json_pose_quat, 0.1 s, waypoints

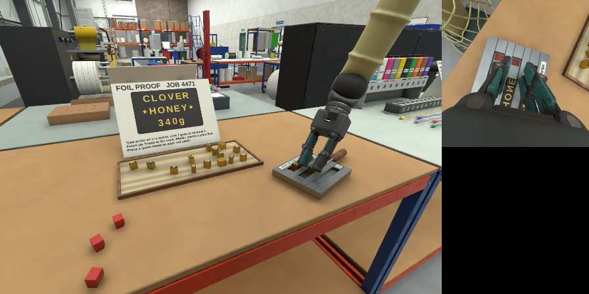R 481 -412 917, -2 55 -84, 100 4 0, 29. Base. Camera 225 105 1210, 72 -55 -43, -61 -80 0
{"arm": {"position": [0.481, -0.412, 0.917], "rotation": [0.205, -0.665, -0.690, -0.199], "gripper": 0.029}, "base": [0.000, 0.000, 0.000]}

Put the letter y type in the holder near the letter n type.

{"arm": {"position": [0.480, -0.411, 0.938], "rotation": [0.204, -0.665, -0.690, -0.199]}, "base": [0.000, 0.000, -0.001]}
